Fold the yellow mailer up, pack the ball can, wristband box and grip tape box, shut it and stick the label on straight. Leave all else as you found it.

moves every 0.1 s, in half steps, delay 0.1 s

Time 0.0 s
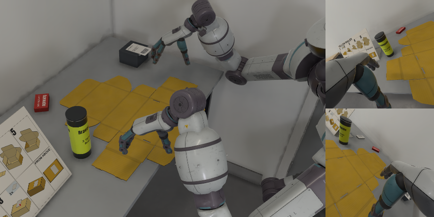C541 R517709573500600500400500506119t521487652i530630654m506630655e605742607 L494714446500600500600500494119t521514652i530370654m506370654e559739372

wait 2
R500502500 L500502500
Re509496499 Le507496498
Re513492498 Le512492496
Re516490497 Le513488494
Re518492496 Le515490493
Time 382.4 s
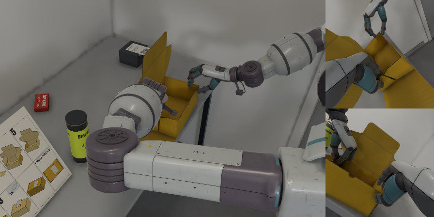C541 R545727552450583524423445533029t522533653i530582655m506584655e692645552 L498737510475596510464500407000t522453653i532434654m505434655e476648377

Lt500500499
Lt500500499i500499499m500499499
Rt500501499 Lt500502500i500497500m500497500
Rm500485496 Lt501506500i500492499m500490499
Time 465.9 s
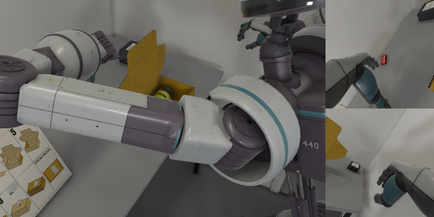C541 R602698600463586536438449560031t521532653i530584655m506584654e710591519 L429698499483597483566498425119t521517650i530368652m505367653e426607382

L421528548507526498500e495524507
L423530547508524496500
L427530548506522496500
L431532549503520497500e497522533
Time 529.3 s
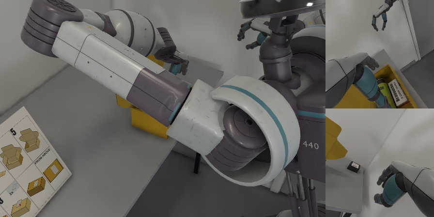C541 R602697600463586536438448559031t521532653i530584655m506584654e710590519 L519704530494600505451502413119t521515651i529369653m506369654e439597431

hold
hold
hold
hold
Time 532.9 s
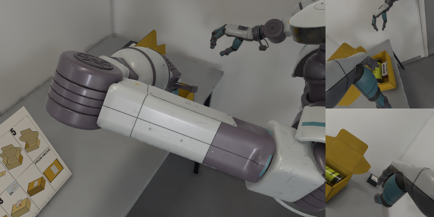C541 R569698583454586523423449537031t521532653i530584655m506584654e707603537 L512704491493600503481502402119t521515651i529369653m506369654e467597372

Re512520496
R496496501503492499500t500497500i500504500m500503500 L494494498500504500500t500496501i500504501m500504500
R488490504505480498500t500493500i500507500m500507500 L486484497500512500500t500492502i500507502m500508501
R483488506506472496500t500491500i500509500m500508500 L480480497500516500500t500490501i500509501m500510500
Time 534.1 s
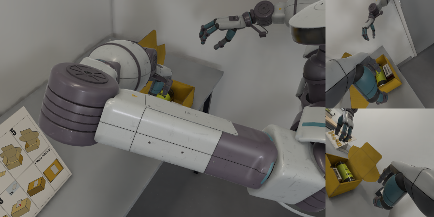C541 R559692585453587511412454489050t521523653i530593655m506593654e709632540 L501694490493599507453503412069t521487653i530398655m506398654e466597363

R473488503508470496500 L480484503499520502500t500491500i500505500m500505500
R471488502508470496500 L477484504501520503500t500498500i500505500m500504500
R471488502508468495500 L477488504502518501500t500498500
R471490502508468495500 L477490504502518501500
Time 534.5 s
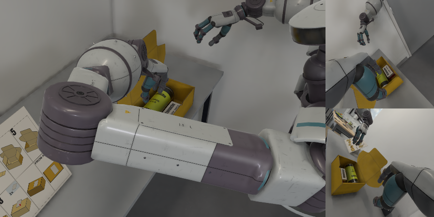C541 R553689585454588506416458466050t521523653i530593655m506593654e701636547 L497690491492599509441503419052t521479653i530406655m506406654e464606360

R470492502506470494500 L476492506500518500500t500501500e494526504
R470494502506470494500 L478492509500518500500t500499500
R469496504508468495500 L479494511501518503500
R467498503508468495500 L479496510501518503500t500498500
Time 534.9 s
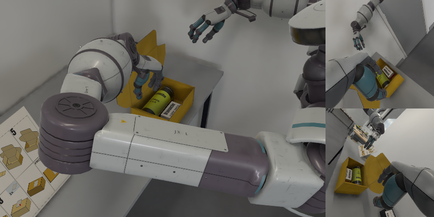C541 R547687585456590500425464445050t521523653i530593655m506593654e690636554 L492688492493599511430503428051t521479653i530407655m506407654e462613360

R466496500508470495500 L479496510502518501500
R466498500508470495500 L479498511500516500500
R466498500509468493500 L478498513499514502500
R464500500509468493500 L481496517501514503500e500508523
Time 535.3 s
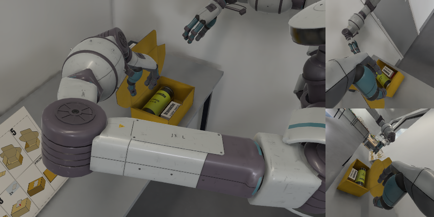C541 R540687585460591496439470427050t521523653i530593655m506593654e677636561 L487688495494599513422503438049t522477653i530407655m506407654e461619363

R463500497508468495500e425492526 L479498516502514501500
R462500495508468495500 L481500517500514500500
R458496493509468493500 L481500518499514502500
R458502491509466493500 L483506517499514502500
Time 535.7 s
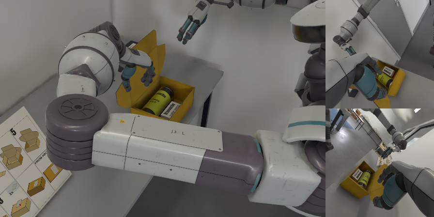C541 R532687584465593493458477412050t521523653i530593655m506593654e661635567 L483687498495599514415503447049t521477653i530407655m506407654e462620369

R455498494509466493500e415490516 L481500518501514503500
R456500492509468493500 L480498520501514503500
R456498492511468493500 L481498518502514501500
R458498491510468495500 L481496518502514501500
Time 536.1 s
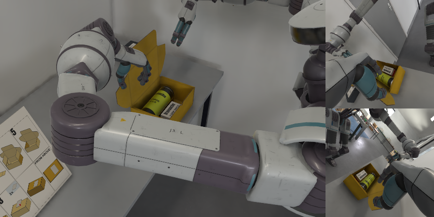C541 R523687583471595491480485403050t521523653i530593655m506593654e643634571 L479687502495599515410502456049t521477653i530408655m506407654e462624375

R462500493508468495500 L479500516499512502500e506504530
R464500493509468493500 L481502517499512502500
R465500496511468493500 L481502517501512503500
R467504497511470493500e425484496 L484508514502510501500
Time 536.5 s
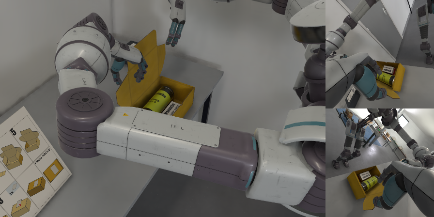C541 R515686581477597491504491400050t521523653i530593655m506593654e626632571 L475687506496599516406502465049t521477653i530408655m506407654e463626382

R468506499508472495500 L483504513502508501500e504502523
R473506499508474495500 L483506513499508502500
R475508499508474495500 L484504514499508502500
R481512499506478496500 L490512509499506502500
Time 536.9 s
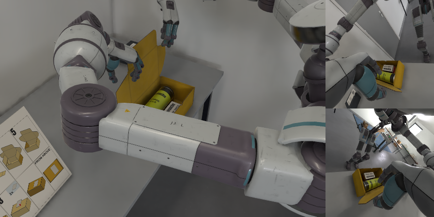C541 R509687581482598492525497403050t521523653i530593655m506593654e611629570 L471688509497598517404502472049t521477653i530408655m506407654e464627387

R489506500503488497500 L494506506
hold
L503498499500500500500
hold
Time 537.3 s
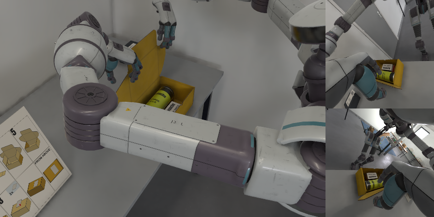C541 R507689581484598493532498405050t521523653i530593655m506593654e604629569 L470689510497598517404501474049t521477653i530408655m506407654e465629389

R500500500
hold
R497502501 L497502503
R497502501 L497502503
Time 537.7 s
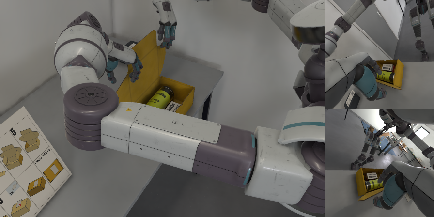C541 R508689581484599493532498405050t521523653i530593655m506593654e605629569 L470689510497598517404501474049t521477653i530408655m506407654e465629389

hold
hold
R494514500 L498516499
R489528502 L498534499
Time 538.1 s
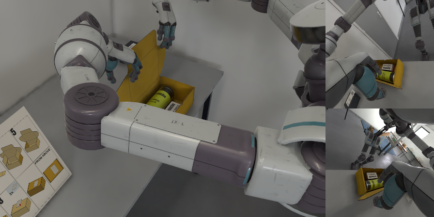C541 R507689581484598493532498405050t521523653i530593655m506593654e604629569 L470689510497598517404501474049t521477653i530408655m506407654e465629390

R491534501 L497540501
R497528501 L497532501e500512500
R504526499 L500524500
R507524498 L503516497
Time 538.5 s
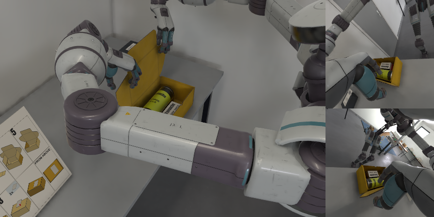C541 R506696581484599493532498405050t521523653i530593655m506593654e602631569 L469697510497599517404502474049t521477653i530408655m506407654e465633390

R505514498 L503510497
hold
hold
hold
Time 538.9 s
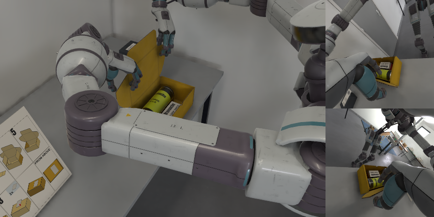C541 R507698581484599493532498405050t521523653i530593655m506593654e603633569 L470699510497598517404501474049t521477653i530408655m506407654e465634390

hold
hold
hold
R502500501 L500498500
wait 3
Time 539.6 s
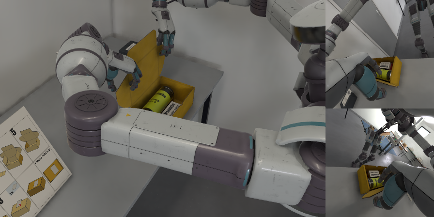C541 R507698581484599493532498405050t521523653i530593655m506593654e603633569 L470699510497598517404501474049t521477653i530408655m506407654e465634390

R504500499502500501500t500504500i500495500m500496500 L500502500t500496500i500505500m500503500
R507502498t500506500i500494500m500495500 L500504500t500495500i500506500m500505500
R510502497503502499500i500494500m500495500 L504504499497498501500t500495500i500506500m500505500
R508500495503504497500t500504500i500494500m500495500 L510500497495496502500t500495500i500506500m500505500
R509498493503504497500t500504500i500494500m500495500 L512498496495494502500t500496500i500506500m500505500
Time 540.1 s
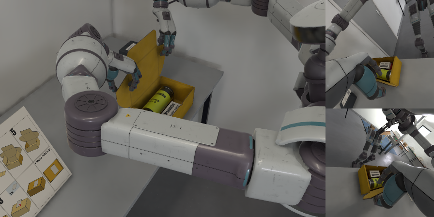C541 R508699581484599494531500405040t521528653i530588655m506588654e605632569 L470699510496599516404501473040t522473653i530413655m506412654e465634390

R510498489506506496500t500499500i500494500m500495500 L514496497495494502500t500496500i500506500m500505500
R511498487506508496500i500494500m500495500 L516498497493494502500t500495500i500506500m500505500e499480502
R509498486504508495500i500494500m500495500e514492503 L518498498493494502500t500495500i500506500m500505500
R511500487504506495500i500494500m500495500 L520498499493494502500t500495500i500506500m500505500
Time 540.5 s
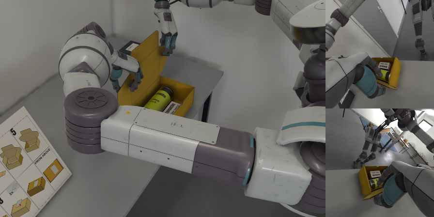C541 R510698579487599499527503404033t521528653i530580655m506582654e609632570 L473699509494599512405498469029t522468654i530420655m506418654e464631390

R507494488503506497500t501500500i500493500m500495500 L516492504494494500500t500500499i500507500m500505500
R507502486501506496500i500493500m500495500 L516502502494494498500t500501500i500507500m499500500
R507500488501504496500i500493499m500499500 L514500503496494499500i500507500m500499500
R504500489501504496500i500493499m500501500 L509498503497496501500i500507499m500498500
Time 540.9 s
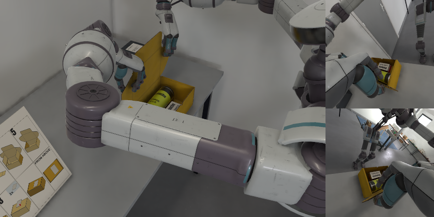C541 R512698576490600502523504403028t521526653i530572655m506576655e611630570 L476698509493600507407496465021t521467653i530428655m506423655e465628391

R503500492t501506499i500497499m500499499 L508498503497498501500t501494499i500503499m500502500
R501500496501502498500t501514498i500494498m500495499 L504500501498498499500t501488497i500505497m500505498
Rt502520496i499491496m500492497 L502500501
R499498497t502521496i499490496m501491497
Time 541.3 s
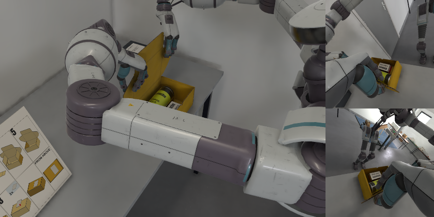C541 R513698575492600503521505402021t521529653i530566654m506576654e612630570 L478698509493600504407495463016t521465653i530435654m506422655e465628392

Rt502514497 Lt501492498i500502499m500505498
Rt501512497i500494498m501488496 Lt501491498i500503499
Ri500493498m500488496 Lt502489497i500504498m500506498
Rt502512497i500493498m500488496 Lt502488497i499504499m500507498
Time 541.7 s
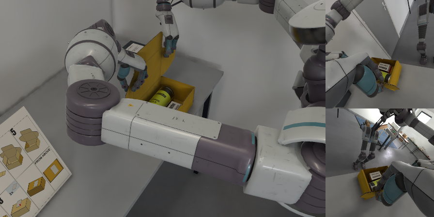C541 R513698574493600503521505402005t521540651i529558651m507573654e612630570 L478698509493600504407495463008t521460652i530439652m506423654e465628392

Rt502514497i500493498m500489496 Lt502487496i499505498m501508497
Rt503515496i500492498m500488496
Rt503516496 Lt502486496i500507498m501509497
Rt503517495i499492497m501487495
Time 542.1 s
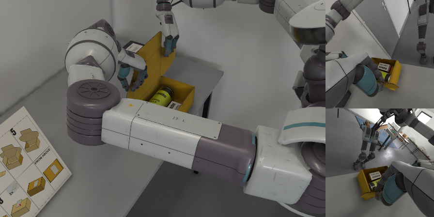C541 R513698574493600503521505402003t520539652i530555652m506570655e612630570 L478698509493600504407495463005t521458651i529440651m506425654e465628392

Lt503486496i500507497
R501502504499502504500t502509498i499496498m500494497 L500500500502500501500t501493498i500503498m500504498
R500504506497502508500t501500500i501500500m499501500 L501500498508498503500t500499500i500499500m500499500
R502504507497506509500t501500500i501501500m499502500 L500502494510492502500t500501500i500499500
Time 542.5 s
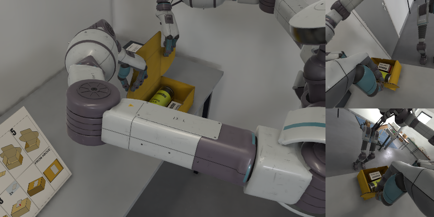C541 R513698574492600503521505402002t519539652i529555652m506569655e612630570 L478698509493600505407496463004t520458652i529441651m507426654e465628392

R505504508495514507500t501499500 L501502492509484499500t501500500
R508504507494522504500i500502500m500500499 L502502490509478499500
R511504506494528506500t502500499i500502500m500499499 L503502491509474499500
R511502500494530506500t503498500i500504501m500500499 L505502491508470496500e491486454
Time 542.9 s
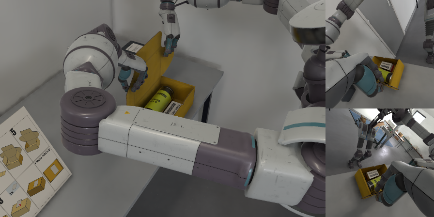C541 R513698576487599501512502401008t518536653i530555652m505574656e617631571 L478698508492599511411498454009t519460652i529440651m507422655e463628384

R511500498494532506500i501503500m500499498 L509500493508466496500t503497499m500504498
R508498496493536502500t505499500 L510500497506464496500t504497499m500505498
R503498491494538498500i500501500 L508498501502462494500t505496499m500507497
R502498488494538498500t505502499m501495498e540494500 L508500503500462494500m500508497e503462486
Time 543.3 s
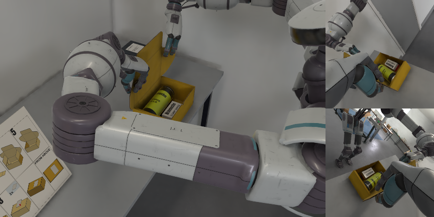C541 R515698575484599500489498401015t517533652i531559652m505578656e627633572 L480699508491599513425502434010t518461652i529440651m507420655e462625376

R503498486496538499500t505503499 L511500506499462496500t505495499
R503496486498538499500m500494498 L514498507501462498500t505495499m499509497
R502500484498538499500t505503501i500506502m500496498 L517500506501462498500t505495499m499509496
R500498487497532501500t502508500i499502501m500496498 L511498504501470498500t505494499m500509496e514436507
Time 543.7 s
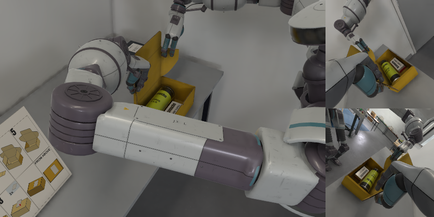C541 R515698572487599502463497407016t520532652i530560652m506577655e635632571 L483699509491599510445504417009t520460652i529440651m507422654e463615375

R501498492t502515498i499497499m500495498 L504500501503484499500
Rt502516496i499493497m500493497 L500500500
R498500499t501509498i500497499m500494498 L498502499500498500500m500508497
Rt501503499 Lt503494498
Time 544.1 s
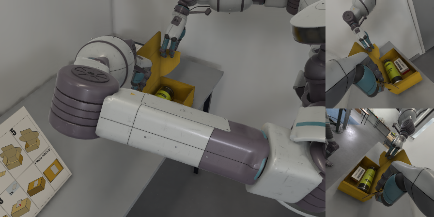C541 R516698570487599503451496413008t520539652i529559652m505577655e639632571 L484699509491599510457505410007t522460652i529440652m507425653e465608376

Rt500501500i500502501
Rt501500501i500502502m500495499 Lt502494498i499500500
Rt501499501i500503502
Lt502493499
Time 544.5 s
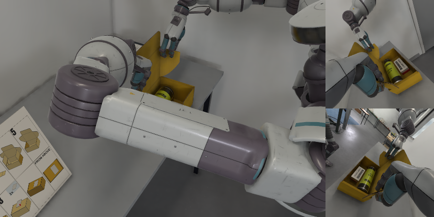C541 R515698571487599502451495413011t519537652i529560653m505577655e640632571 L484698509491599509457504410007t522459651i529440652m507425653e465607376

Rt502500500i500501500 Lm500507497
Ri500501500m501496498
Rt502500500 Lt502493498
Ri500501500e504516499 L498500499i501500499
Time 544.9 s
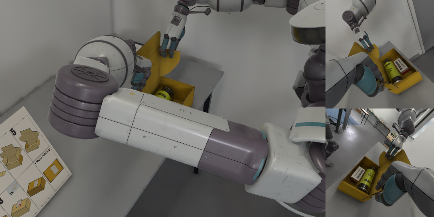C541 R515698570487599502451496413013t519536653i529562654m506577656e640632571 L484698509491599509457504410007t521459652i528440652m507425653e465607376

Rm500497499e504528499 Lt501493498
Re504528499 Lt501493498i501501499
Re503524499 Li500501500
Re503524499
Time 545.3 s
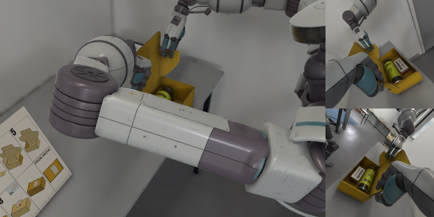C541 R515698570487599502451496413014t519535653i529563654m506576655e640636571 L484698509491599509457504410006t521459652i529439651m507425653e465607376

Rt503501500i500501500e503524499
Re503526499
Re501526498 Li500501500
Re501526498
